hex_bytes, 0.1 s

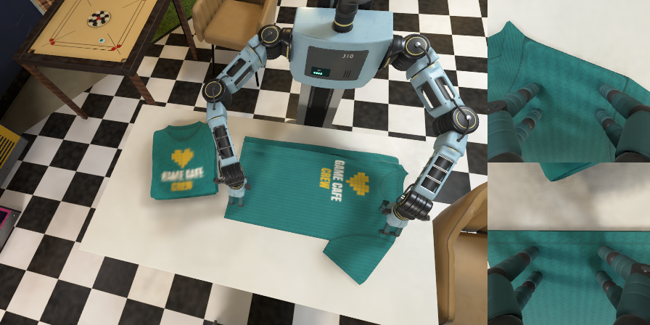R -116 1048 341, 0 100 0, 22 0 98, 69, tips 18 -43 131, 19 42 131, -19 43 131, -19 -43 131. L 438 1048 218, 0 100 0, -21 0 -98, 70, tips 18 43 131, 19 -43 131, -19 -43 131, -19 43 131. Base. Camera 1064, -9 91 42, 100 10 0

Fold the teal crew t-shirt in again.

7FC8188008008008007C08008008008008008008008008008008008008037E8800800800800775800800800800800800800800800800800800800800800
